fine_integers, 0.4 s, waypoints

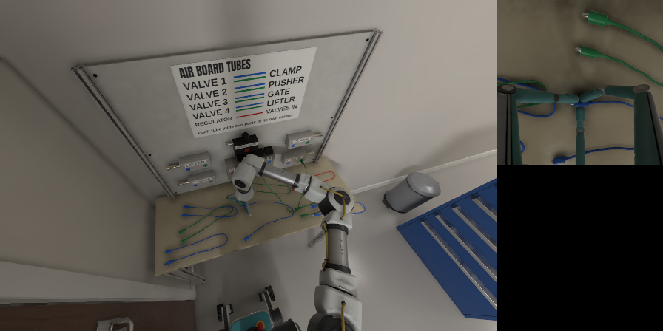R 594 -114 -17, 0 0 -100, -45 -90 0, 10, tips 0 -10 165, 9 1 166, -13 8 168. Base. Head -16 53. Camera 224 -27 861, 57 -17 -80, -28 -96 0
59442,-11445,-1683,30583,-7180,8,963,0,-985,16539,865,134,16556,-1280,791,16759,0,0,0,-2873,9296

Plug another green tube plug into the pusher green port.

59120,-11205,-1108,30622,-7048,-11,0,0,-646,16357,400,249,16292,-416,202,16304,1,-5,0,-2876,9313
